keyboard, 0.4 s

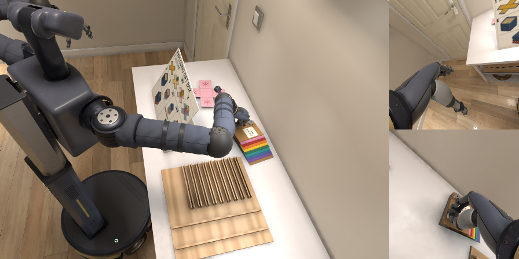R 259 934 798, 0 100 0, 95 0 33, 1, tips 13 41 123, 24 59 125, 6 55 124, -10 43 56, -22 42 51. L -500 719 1096, 0 100 0, -67 0 -75, 96, tips 15 12 123, 21 -106 124, 4 -106 125, -13 -107 122, -28 -104 102. Base. Camera 1002, 5 78 63, 100 -6 0

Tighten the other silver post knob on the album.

R> r17 q1 z5 thumb -1 -8 2 index 0 1 1 middle 0 3 1 ring 0 -2 10 little 1 -2 9
